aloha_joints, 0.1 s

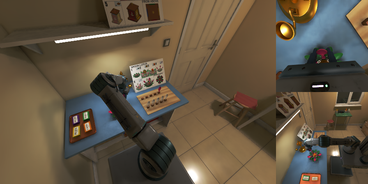R joints -24 65 -43 84 -128 -53 3, 646 -19 880, -1 1 -100, -62 -78 0, 34. Torso joints 615. Base. Camera -3 117 1628, 63 -28 -72, -41 -91 0
[-0.419, 1.133, -0.747, 1.469, -2.241, -0.921, 0.057, 0.31, 0.615, 0.000, 0.000, 0.000]

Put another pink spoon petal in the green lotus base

[-0.418, 1.127, -0.743, 1.483, -2.231, -0.915, 0.060, 0.00, 0.615, 0.000, 0.000, 0.000]
